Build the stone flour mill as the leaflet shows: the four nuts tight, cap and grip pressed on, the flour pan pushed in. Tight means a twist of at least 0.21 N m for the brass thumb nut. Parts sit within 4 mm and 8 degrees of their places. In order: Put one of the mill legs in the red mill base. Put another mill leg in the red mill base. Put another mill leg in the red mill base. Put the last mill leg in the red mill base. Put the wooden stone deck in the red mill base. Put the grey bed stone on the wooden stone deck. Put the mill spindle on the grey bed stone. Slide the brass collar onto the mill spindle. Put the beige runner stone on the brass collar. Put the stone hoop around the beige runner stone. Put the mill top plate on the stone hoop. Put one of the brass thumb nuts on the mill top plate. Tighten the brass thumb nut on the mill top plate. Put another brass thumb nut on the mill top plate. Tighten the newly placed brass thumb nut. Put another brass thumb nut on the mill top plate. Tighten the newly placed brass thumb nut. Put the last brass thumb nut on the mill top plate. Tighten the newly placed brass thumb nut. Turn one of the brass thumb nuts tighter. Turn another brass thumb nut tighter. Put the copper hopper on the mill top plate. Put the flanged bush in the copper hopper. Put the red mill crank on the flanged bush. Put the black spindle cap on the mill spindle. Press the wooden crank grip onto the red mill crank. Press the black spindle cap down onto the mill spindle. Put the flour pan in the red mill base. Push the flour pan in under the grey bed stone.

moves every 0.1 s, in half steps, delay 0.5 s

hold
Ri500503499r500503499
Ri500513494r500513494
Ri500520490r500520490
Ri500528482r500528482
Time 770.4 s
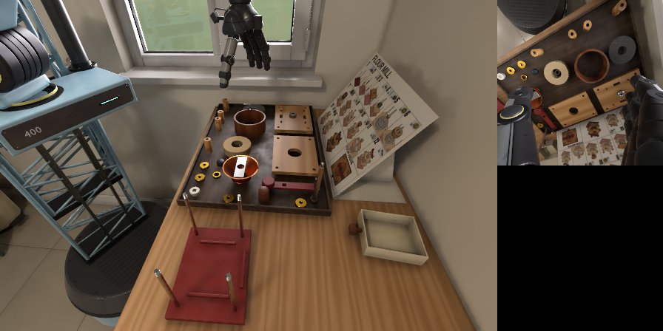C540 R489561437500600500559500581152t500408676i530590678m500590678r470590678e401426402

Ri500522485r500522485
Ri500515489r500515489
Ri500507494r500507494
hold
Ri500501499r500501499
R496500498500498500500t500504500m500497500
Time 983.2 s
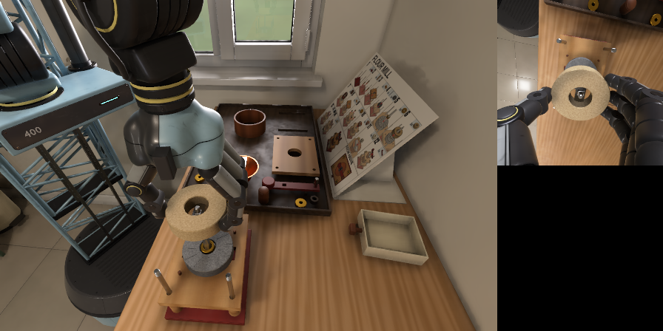C540 R473567309500600500600500503088t500444676i530547678m500556678r470546678e392431356

R497508500
R500508500
R503508500
R503510500
R500510500
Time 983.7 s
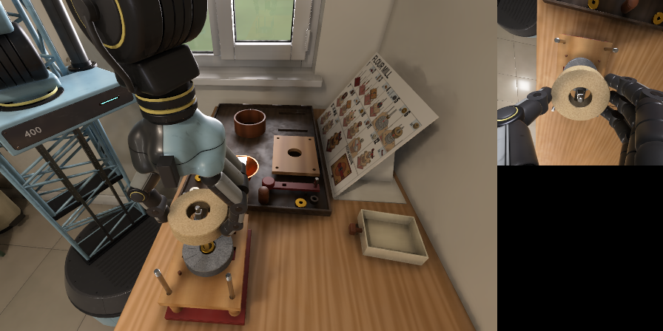C540 R473570309500600500600500503088t500444676i530547678m500556678r470546678e393432355

R497510500
R498510501
R498510501
R498510501
R500510500
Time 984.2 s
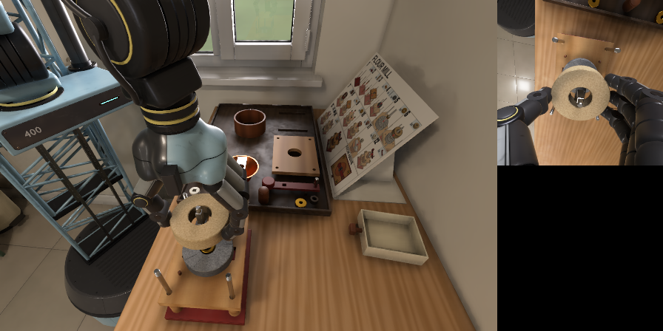C540 R473573309500600500600500503088t500444676i530547678m500556678r470546678e394433354

R500508500
R500508500
R498508501
R498508501
R498508501
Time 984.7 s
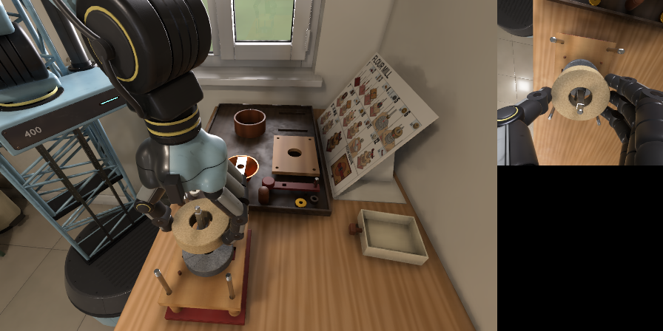C540 R473577309500600500600500503088t500444676i530547678m500556678r470546678e396434353

R500510500
R500510500
R499510498
R499508498
R498508501
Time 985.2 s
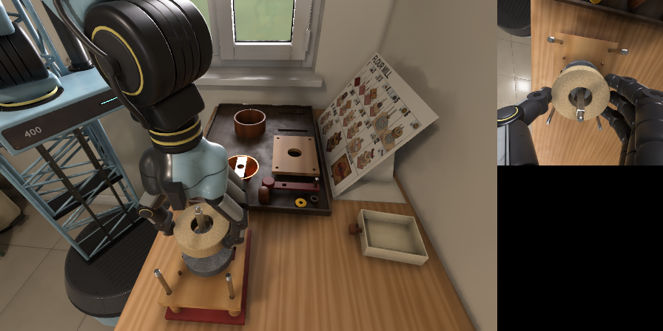C540 R473580309500600500600500503088t500444676i530547678m500556678r470546678e397435352

R500508500
R498508501
R500508500
R500508503
R500508503
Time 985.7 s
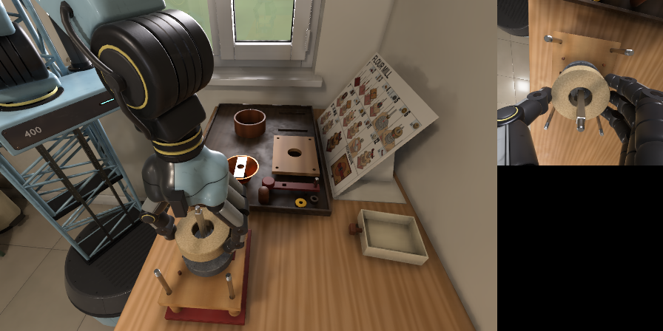C540 R473583309500600500600500503088t500444676i530547678m500556678r470546678e398437351

R498510501
R500510500
R501510502
R501510502
R498508501
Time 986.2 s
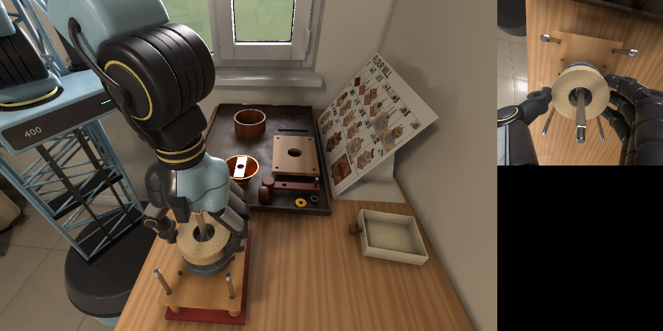C540 R473586309500600500600500503088t500444676i530547678m500556678r470546678e399438350

hold
hold
hold
hold
hold
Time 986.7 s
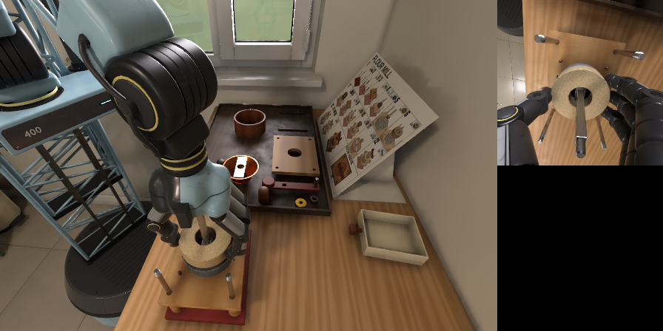C540 R473589309500600500600500503088t500444676i530547678m500556678r470546678e401439349

R500498500
R500500500
R502502499
R500502497
R499500498
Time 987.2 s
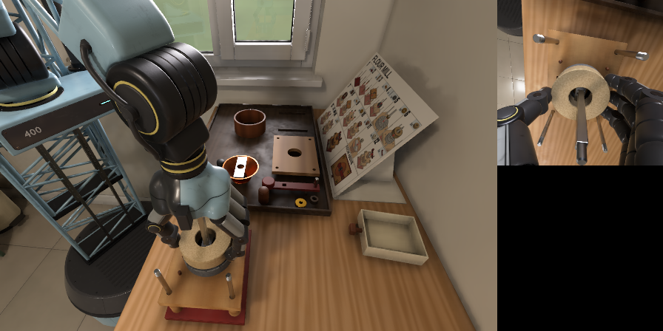C540 R473590309500600500600500503088t500444676i530547678m500556678r470546678e401439349

hold
R497502500
R497504500
R500496500
hold
R500498500
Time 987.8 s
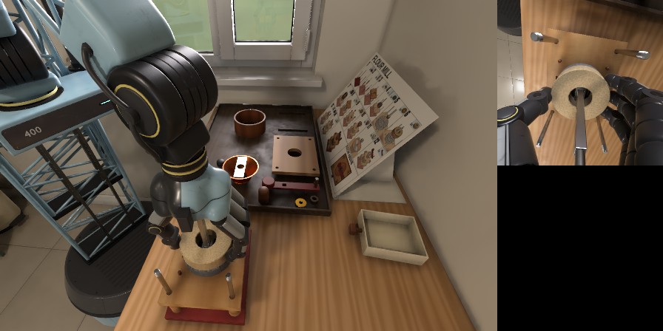C540 R473591309500600500600500503088t500444676i530547678m500556678r470546678e401440349

hold
hold
hold
R500500500t500524497i500487498m500486499r500487498
Rt500508500i500495500m500495500r500496500
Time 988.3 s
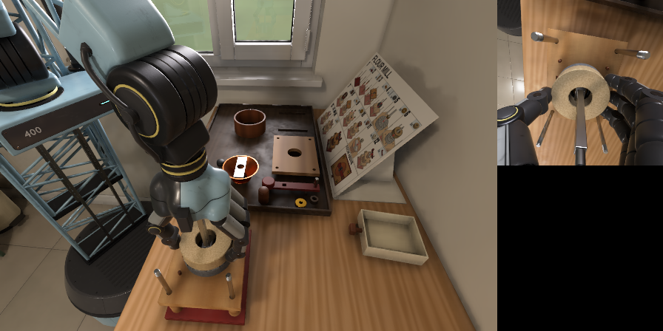C540 R473591309500600500600500503088t500444676i530547678m500556678r470546678e401440349

Rt500499500i500501500m500501500r500501500
hold
Ri500501500m500501500r500501500
Rt500499500i500501500m500501500r500501500
Rt500498500i500503500m500503500r500503500
Rt500494500i500509500m500507500r500509500
Rt500490500i500516500m500509500r500517500
Rt500489500i500515500m500510500r500516500
Rt500488500i500513500m500511500r500514500
Rt500489500i500511500m500511500r500511500
Rt500491500i500511500m500511500r500511500
Rt500488500i500511500m500511500r500511500
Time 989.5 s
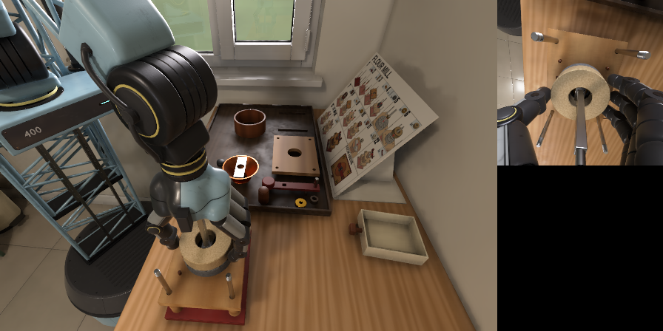C540 R473591309500600500600500503100t500439676i530554678m500562678r470553678e401440349

Rt500487500i500511500m500511500r500511500
Rt500490501i500510500m500510500r500510500
Rt500496500m500505500
Rt500497500
Ri500501500m500498501
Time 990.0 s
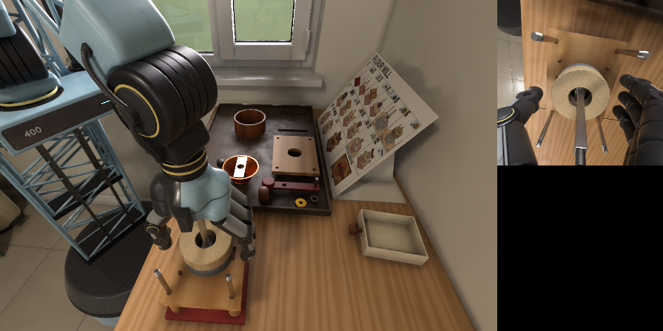C540 R473591309500600500600500503131t500424676i530574679m500578678r470575678e401440349

Rt500498499m500497500
hold
hold
hold
R497496500
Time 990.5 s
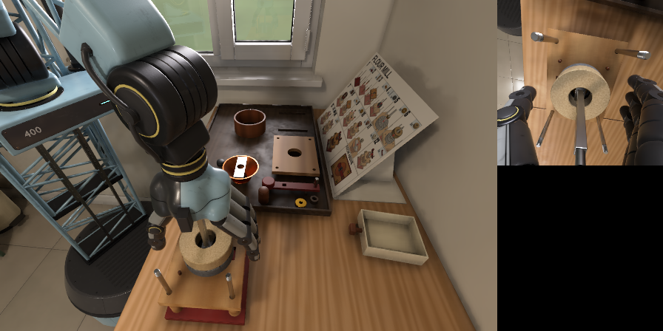C540 R473591309500600500600500503152t500412676i530586678m500589678r470586678e401440349

R498492501
R498482501
R501472502
R501454502
R498438501
R499426498
R497420497
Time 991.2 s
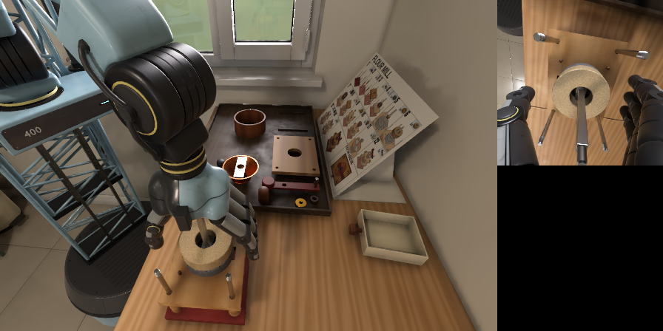C540 R473590309500600500600500503152t500411676i530587678m500586678r470586678e401439349

R500418497
R500422497
R502440499
R502460499
R502482499
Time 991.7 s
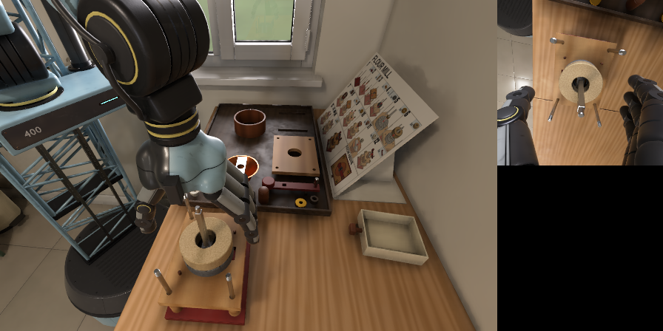C540 R473575309500600500600500503152t500411676i530587678m500586678r470586678e396434353

hold
hold
R502500509500498500500
R505500522
R508502545500494500500
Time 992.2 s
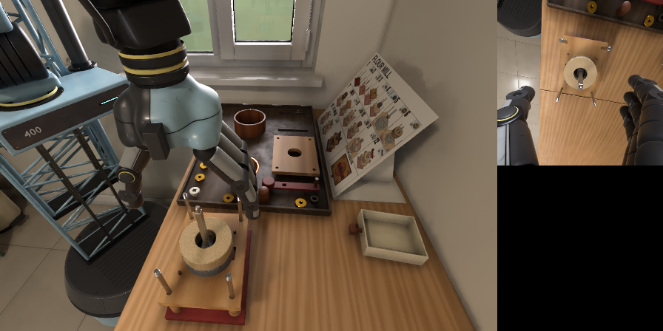C540 R473560309500600500600500503152t500411676i530587678m500586678r470586678e389429359

R513504564500490500500
R518502579500488500500
R521502589500486500500
R525504594500486500500
R525506598500486500500
R524506596500486500500
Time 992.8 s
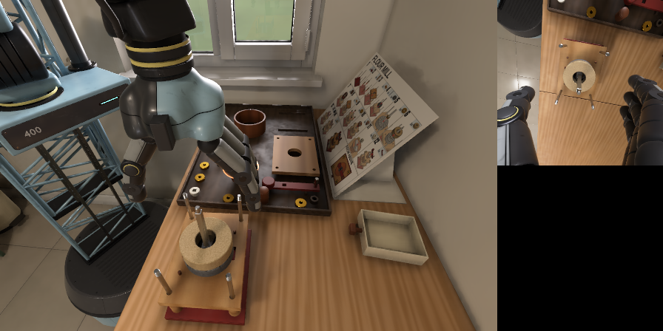C540 R474560313500600500600500505152t500411676i530587678m500586678r470586678e389428361

R523506595500486500500
R526506592502486499500
R527508594502486499500
R525510594502484499500
R520510592500484500500
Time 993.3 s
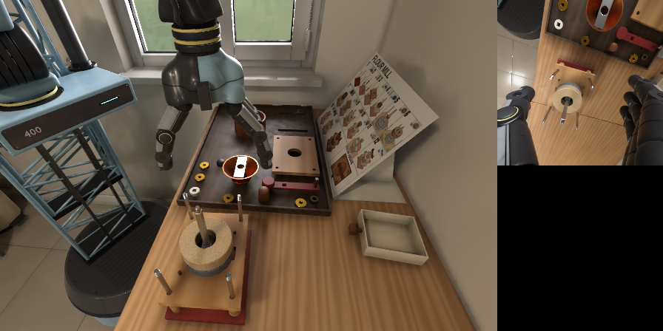C540 R479561336500600500599500517152t500411676i530587678m500586678r470586678e390426368

R515510591500486500500
R515514594500486500500
R511516596502486499500
R511520596502486499500
R509522593500486500500
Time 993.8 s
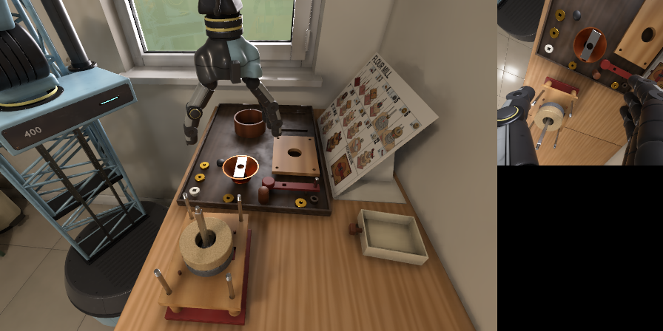C540 R486563360500600500595500530152t500411676i530587678m500586678r470586678e394425375

R508526592500486500500
R508528592502486499500
R506530590502486499500
R505530591500486500500
R506532593500486500500
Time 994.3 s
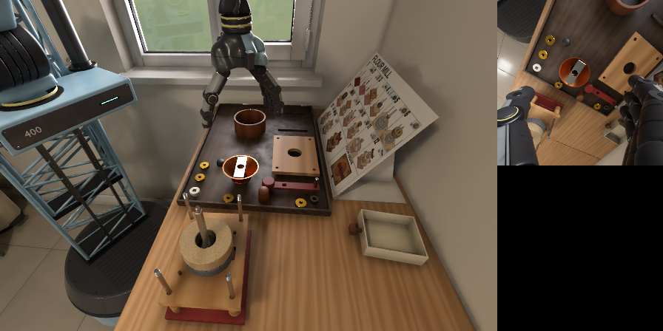C540 R489567384501600500591500542152t500411676i530587678m500586678r470586678e398426382

R506532596502486499500
R504532597502486499500
R503532596500486500500
R504532590500486500500
R506542583502488499500
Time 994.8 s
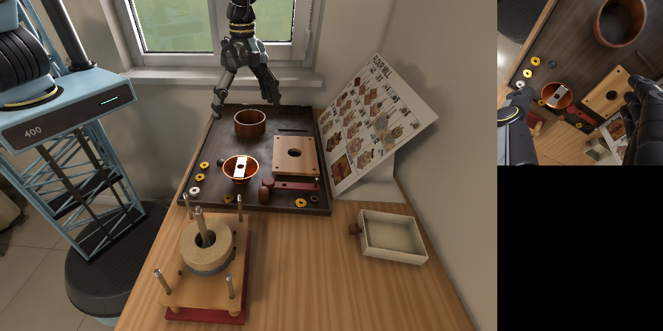C540 R491574408500600499585500553152t500411676i530587678m500586678r470586678e406429388

R505552573502490499500
R505560557
R503556542
R500542526502498499500
R499526514
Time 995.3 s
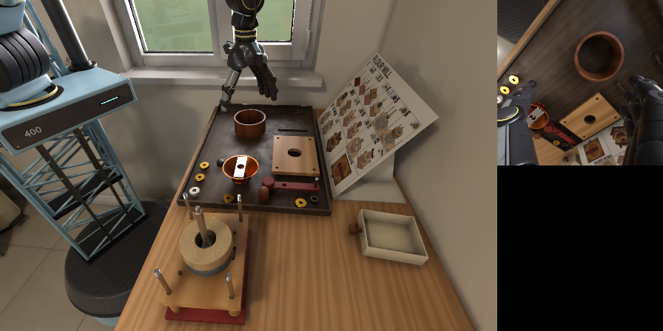C540 R493583432500600499578501563152t500411676i530587678m500586678r470586678e416434397

hold
R498504501
hold
hold
Rt500502500i500499499m500498500r500499499
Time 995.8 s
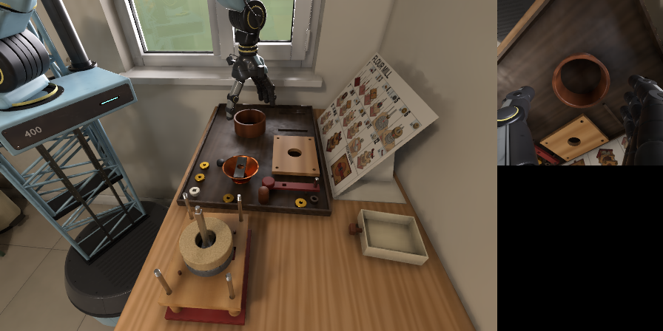C540 R494596446500600500575500566152t500411676i530587678m500586678r470586678e426442404

R499502498t500506500i500496499m500495500r500496499
R499506498i500496500m500495500r500496500
R499510498t500503500i500498500m500499500r500499500
R500512500t500507502i500496501m500497501r500496501
R500512500t500499500i500498500m500499500r500498500
R500512500t500502501m500498500
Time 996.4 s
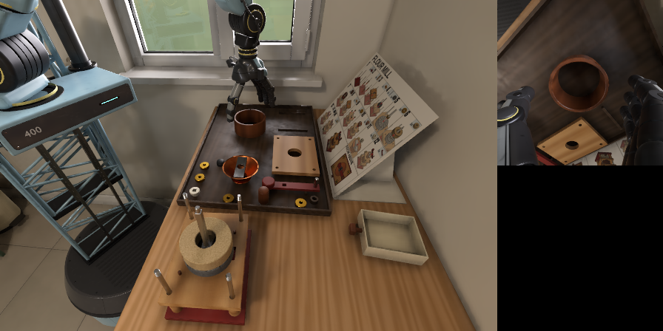C540 R494598447501600500574500567151t500411676i530586678m500586678r470586678e427443405

R500512500t500511502i500494501m500493501r500494501
R498512501t500501500i500499500m500499500r500499500
R498512501t500498499m500501500r500501500
R500512500i500502499
R500512500
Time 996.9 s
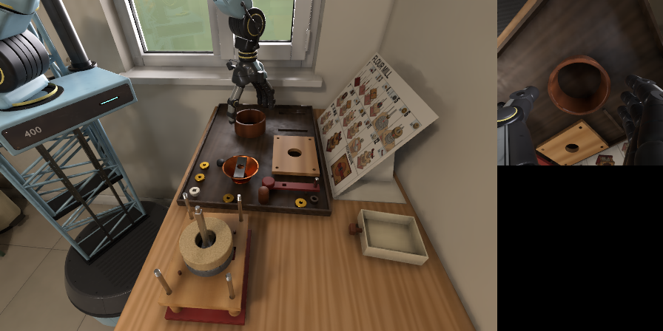C540 R494600447500600500574500567138t500419677i530581678m500581679r470581678e429444405

R500512500i500501500
R499510498
R500510497
R499512496
R499512498
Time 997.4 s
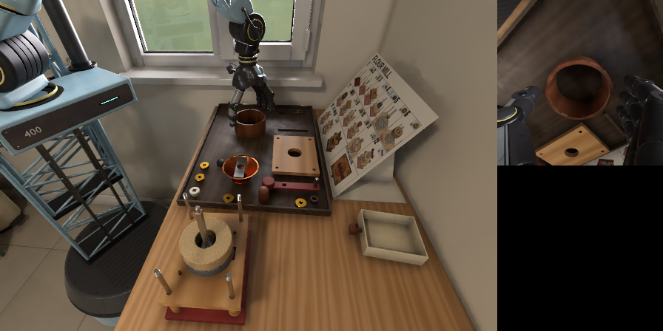C540 R494603447500600500574500567137t500419677i530579678m500579679r470580678e430446406

R497510500
hold
hold
hold
Rt500502500i500498500m500499500r500499500
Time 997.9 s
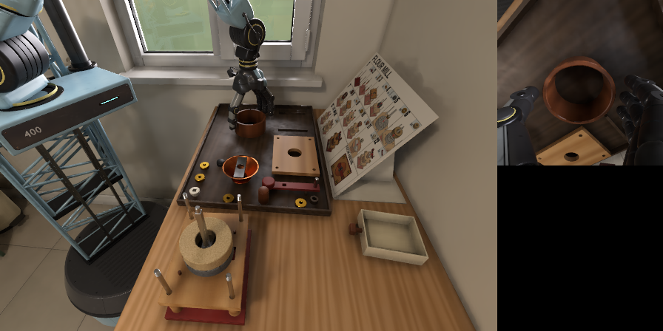C540 R494607446501600500574500567138t500418676i530580678m500579679r470580678e432448406

Rt500505500i500496500m500496500r500496500
Ri500496500
Ri500496500m500497500r500496500
Rt500502500i500496500m500497500r500496500
Ri500496500m500497500r500496500
Rt500502500i500496500m500497500r500496500
Rt500503500i500496500m500497500r500496500
Rt500503500i500496500m500497500r500496500
Rt500503500i500495500m500496500r500496500
Rt500503500i500495500r500496500
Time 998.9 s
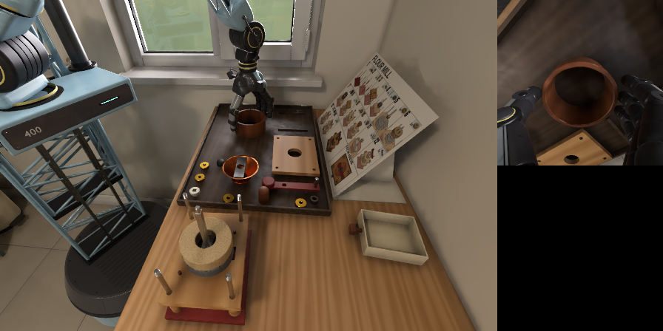C540 R493608446501600500574500567128t500423676i530574678m500574679r470574678e432448407

Rt500503500i500495500m500496500r500496500
Rt500503500i500495500m500496500r500496500
Rt500504500i500495500r500496500
Rt500499500i500495500m500501500r500496500
Ri500495500r500496500
Ri500499500r500496500
Ri500501500r500495500
Ri500501500r500500499
Rt500516500i500493500m500494500r500495500
Rt500528500i500487500m500488501r500489500
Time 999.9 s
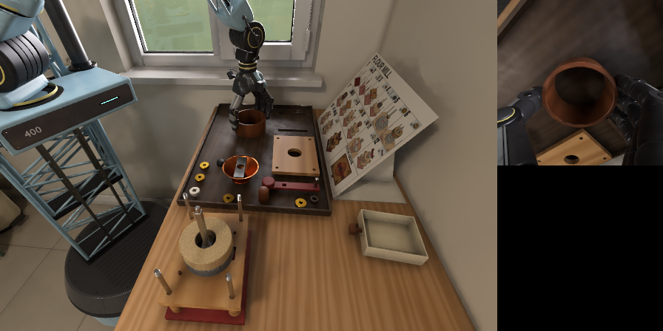C540 R493608446501600500574500567118t500428676i530561678m500569678r470562678e432448407

Rt500536498i500482500m500484501r500483500
Rm500484501r500482500
R500500500t500534498i500480499m500482501r500480500
Rt500533498
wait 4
R500498500
R500494500
R500490500
R500486500
R500482500
R502474499
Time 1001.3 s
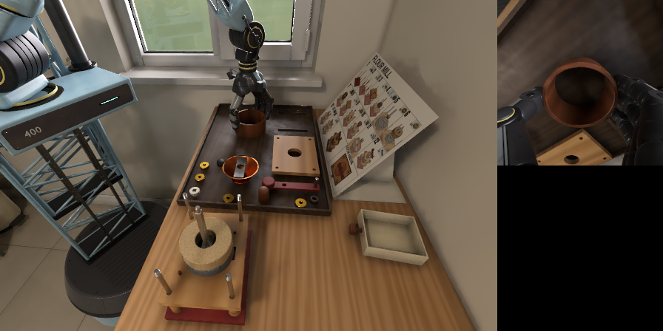C540 R493608446501600500574499567112t500432676i530560678m500568678r470561678e432448407

R502472499
R500482500
hold
hold
hold
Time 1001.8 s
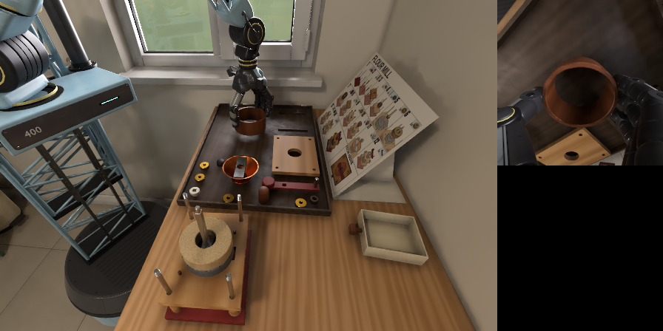C540 R493605447501600500574499567112t500432676i530560678m500568678r470561678e431447406

R498490494
R497480490500502500500
R496460483
R497442477500504500500
R496424470500506500500
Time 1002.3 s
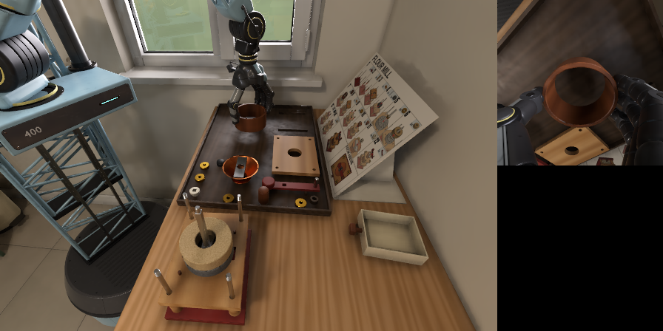C540 R494602447501600500574499567112t500432676i530560678m500568678r470561678e429445406

R495418463498506501500
R495418455498508501500
R495424447500510503500
R494432435501510502500
R492440427501512502500
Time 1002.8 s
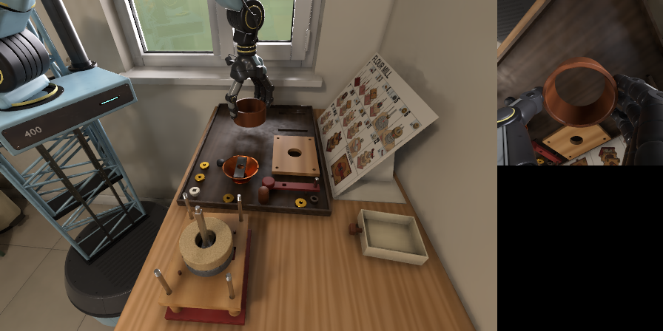C540 R493593443501600500576499565112t500432676i530560678m500568678r470561678e425441403

R487452420500514500500
R483460419498514501500
R483470416498514501500
R486476413498516501500
R488478412498516501500
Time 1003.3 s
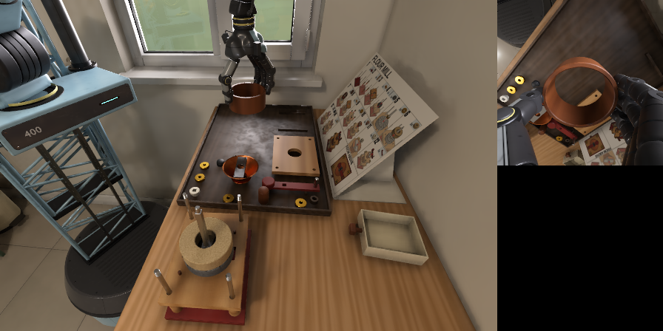C540 R491574429501600500581499559112t500432676i530560678m500568678r470561678e410431397

R488476412501516502500
R485474409500516500500
R485476406500516500500
R485478406498516501500
R488478406498516501500
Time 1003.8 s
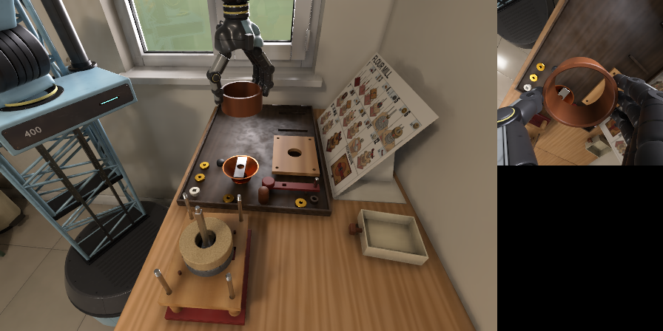C540 R488565408500600500588500548112t500432676i530560678m500568678r470561678e399425391

R487478408498516501500
R484476410500516500500
R485474412500514500500
R486474413500514500500
R486476413498516501500
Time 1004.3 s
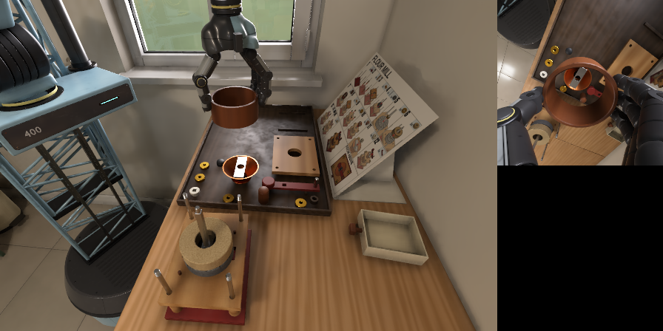C540 R484559384500600500594500535112t500432676i530560678m500568678r470561678e391422386

R482478414498516501500
R481482410498516501500
R481486407500516500500
R484494405500514500500
R488496406500514500500
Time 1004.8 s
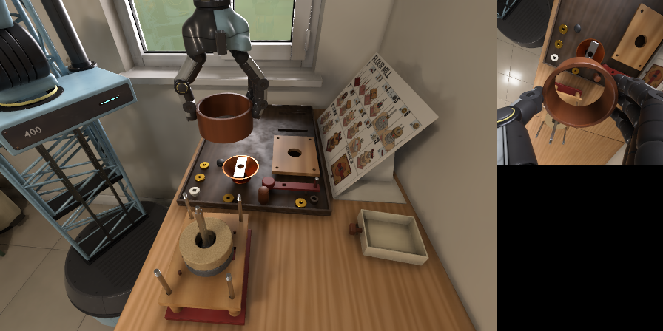C540 R481553361500600500598500522112t500432676i530560678m500568678r470561678e386421381

R490498408497514500500
R490502408497514500500
R488504406500514500500
R490508408500514500500e510518456
R489528424498512501500
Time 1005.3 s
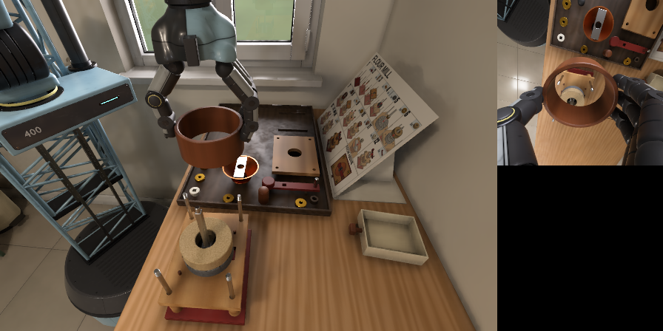C540 R476549338500600500600500508112t500432676i530560678m500568678r470561678e384421376

R489552445497508500500
R493574469
R498582488499502498500
R500580500
R498570504
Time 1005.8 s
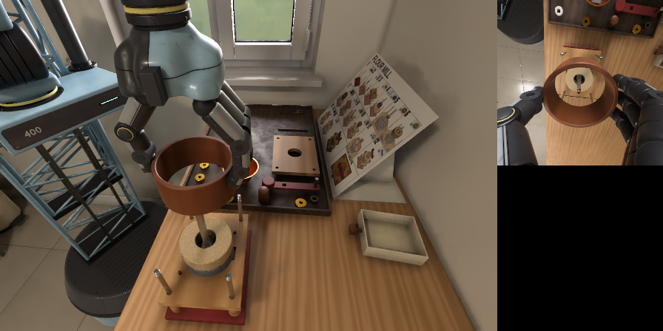C540 R474551314500600500600500496112t500432676i530560678m500568678r470561678e386425367

R498550501
R498532501
R501512502
hold
hold
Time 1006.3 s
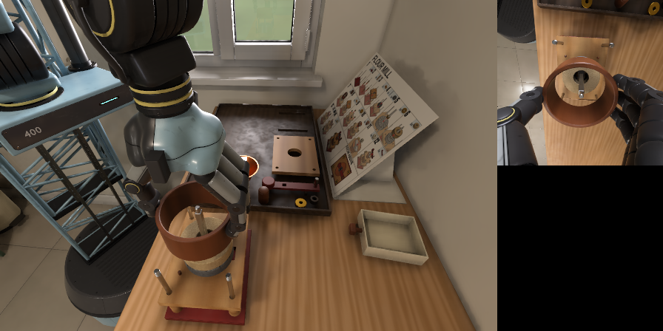C540 R473570309500600500600500493112t500432676i530560678m500568678r470561678e393431358

R500500500
hold
R501500502
R503502503
R503506503
R500508503
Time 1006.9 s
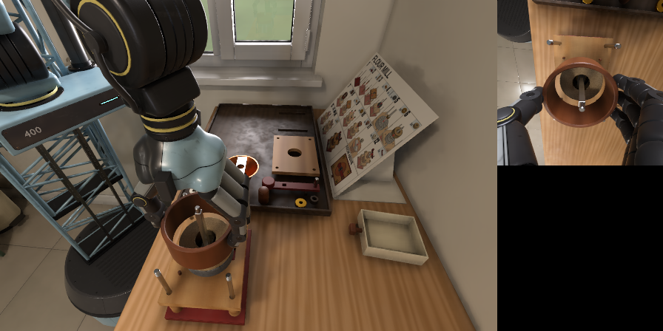C540 R472575309500600500600500493112t500432676i530560678m500568678r470561678e396433356

R498510501
R498512501
R500512500
R500510500
R500508500
R500510500
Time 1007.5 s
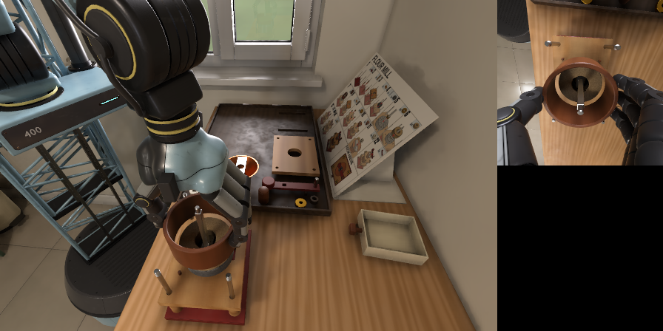C540 R473577309500600500600500493112t500432676i530560678m500568678r470561678e396434356

R502512499
R500512500
R500510500
R501510502
R500512500
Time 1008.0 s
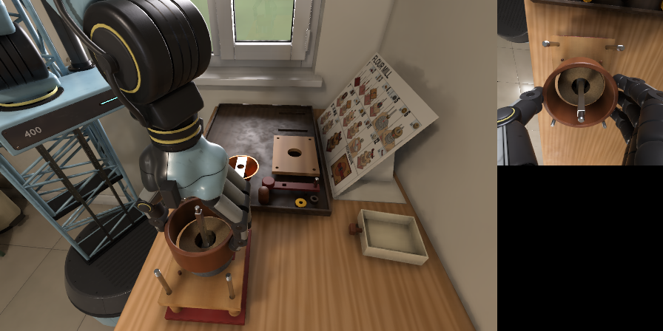C540 R473580309500600500600500493112t500432676i530560678m500568678r470561678e398435355

R500512500
R499512498
R499510498
R499510498
R500506500
